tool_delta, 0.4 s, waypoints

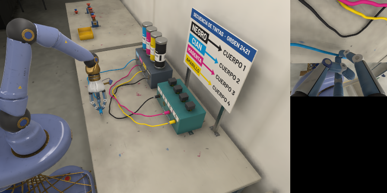R -235 761 740, 11 91 -41, 24 -42 -88, 16, tips 0 27 99, 9 4 148, -9 4 148. Camera 1673, 0 68 73, 100 -1 0

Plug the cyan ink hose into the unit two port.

R557544488500518460497t500500500i484497492m517498492
